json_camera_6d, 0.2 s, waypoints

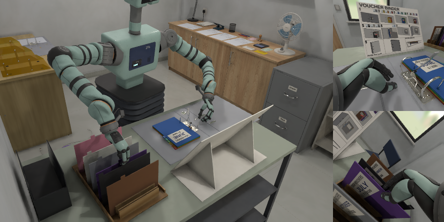R -157 176 922, -3 85 53, 64 42 -65, 6, tips 13 29 104, 18 49 105, 3 47 105. L 189 39 1393, -59 81 1, -60 -44 67, 13, tips 13 -26 105, 18 -52 105, 4 -53 105. Base. Camera 1601, 3 -85 -53
{"right": {"position": [-0.157, 0.176, 0.922], "rotation": [0.771, -0.316, 0.553, 0.636, 0.423, -0.646], "gripper": 0.006, "thumb": [0.013, 0.029, 0.104], "index": [0.018, 0.049, 0.105], "middle": [0.003, 0.047, 0.105]}, "left": {"position": [0.189, 0.039, 1.393], "rotation": [-0.547, -0.390, -0.741, -0.598, -0.438, 0.671], "gripper": 0.013, "thumb": [0.013, -0.026, 0.105], "index": [0.018, -0.052, 0.105], "middle": [0.004, -0.053, 0.105]}, "base": [0.000, 0.000, 0.000]}

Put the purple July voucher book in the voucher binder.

{"right": {"position": [-0.158, 0.178, 0.925], "rotation": [0.771, -0.317, 0.552, 0.636, 0.425, -0.645], "gripper": 0.000, "thumb": [0.013, 0.032, 0.104], "index": [0.018, 0.047, 0.105], "middle": [0.003, 0.042, 0.105]}, "left": {"position": [0.189, 0.039, 1.394], "rotation": [-0.547, -0.390, -0.741, -0.598, -0.438, 0.672], "gripper": 0.014, "thumb": [0.012, -0.026, 0.105], "index": [0.018, -0.052, 0.106], "middle": [0.004, -0.053, 0.105]}, "base": [0.000, 0.000, 0.000]}
